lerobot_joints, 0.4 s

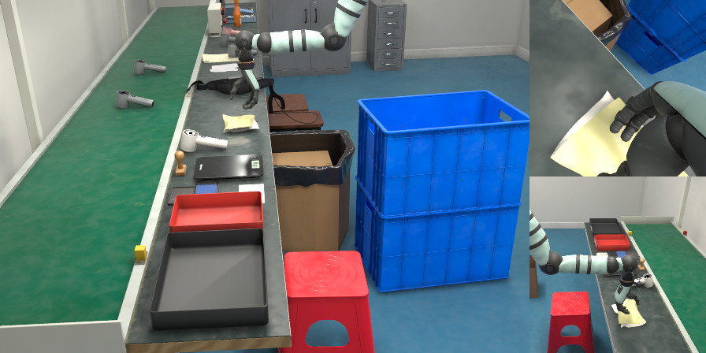R joints 4 20 76 2 -96 165, 523 -41 83, 59 10 -80, -79 -13 -60, 46, tips 15 16 124, 23 77 125, 5 77 126, -13 77 122, -34 77 109. Torso joints 365. Base. Camera 463 2209 792, -1 -91 -42, -100 3 -4
{"j1.pos": 3.5, "j2.pos": 19.8, "j3.pos": 76.4, "j4.pos": 1.9, "j5.pos": -96.2, "j6.pos": 165.2, "grip.pos": 48, "thumb_x.pos": 14.8, "thumb_y.pos": 16.3, "thumb_z.pos": 124.4, "index_x.pos": 23.2, "index_y.pos": 77.0, "index_z.pos": 125.5, "middle_x.pos": 5.0, "middle_y.pos": 76.9, "middle_z.pos": 125.6, "ring_x.pos": -13.5, "ring_y.pos": 77.3, "ring_z.pos": 121.6, "little_x.pos": -34.4, "little_y.pos": 77.2, "little_z.pos": 109.1, "t1.pos": 365.2, "forward.pos": 0.0, "left.pos": 0.0, "turn_left.pos": 0.0}

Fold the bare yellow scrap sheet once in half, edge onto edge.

{"j1.pos": 4.3, "j2.pos": 18.9, "j3.pos": 77.5, "j4.pos": 1.6, "j5.pos": -96.4, "j6.pos": 165.2, "grip.pos": 48, "thumb_x.pos": 14.9, "thumb_y.pos": 16.1, "thumb_z.pos": 124.2, "index_x.pos": 22.9, "index_y.pos": 77.2, "index_z.pos": 125.5, "middle_x.pos": 5.0, "middle_y.pos": 76.8, "middle_z.pos": 125.6, "ring_x.pos": -13.6, "ring_y.pos": 77.1, "ring_z.pos": 121.8, "little_x.pos": -34.3, "little_y.pos": 77.2, "little_z.pos": 109.1, "t1.pos": 365.2, "forward.pos": 0.0, "left.pos": -0.2, "turn_left.pos": 0.0}
